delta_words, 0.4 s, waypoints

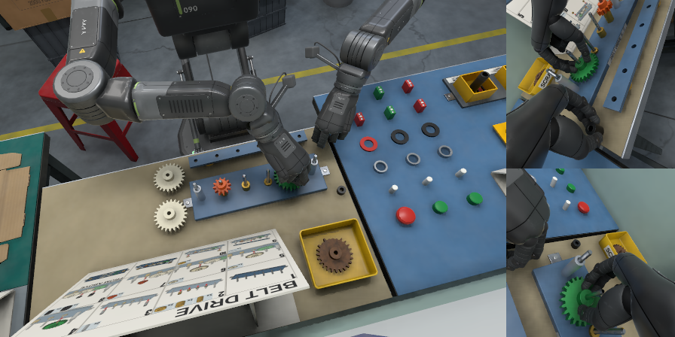R 57 628 308, 0 100 0, 74 0 -67, 20, tips 15 27 125, 25 63 125, 5 62 125, -10 43 56, -22 42 51. L 145 650 417, 0 100 0, 45 0 89, 11, tips 16 -33 124, 23 -58 125, 6 -59 126, -9 -40 59, -21 -39 53. Base. Camera 673, -4 89 45, 100 5 0

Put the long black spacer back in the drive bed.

R up 23 near 1 tipaway 0 open 23t500489499i499514499m501512500r500498506l501498505 L up 12 near 1 close 11t499487496i499505498m500508496r500499499l500500499 B499500500
